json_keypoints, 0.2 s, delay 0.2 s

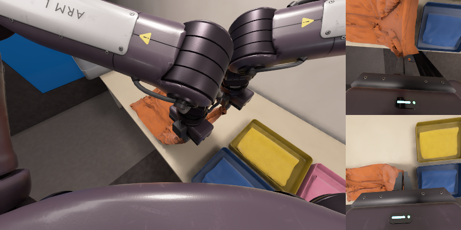R 420 -201 287, 20 -24 -95, -77 -64 0, 3. L 294 -43 284, 0 0 -100, -77 -63 0, 2. Base. Head 0 55. Camera 127 -2 648, 57 0 -82, 0 -100 0
{"right": {"points": [396.2, -172.2, 401.3, 428.8, -193.6, 287.3, 410.9, -208.3, 287.3]}, "left": {"points": [293.6, -43.8, 404.1, 285.3, -50.5, 284.1, 302.5, -36.4, 284.2]}, "base": [0.0, 0.0, 0.000], "head": [0.000, 0.961]}

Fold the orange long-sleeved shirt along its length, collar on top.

{"right": {"points": [395.9, -172.6, 401.5, 427.9, -194.6, 287.5, 411.1, -208.4, 287.5]}, "left": {"points": [293.3, -44.4, 404.4, 285.2, -50.8, 284.3, 302.0, -37.0, 284.5]}, "base": [31.7, 27.1, -0.002]}
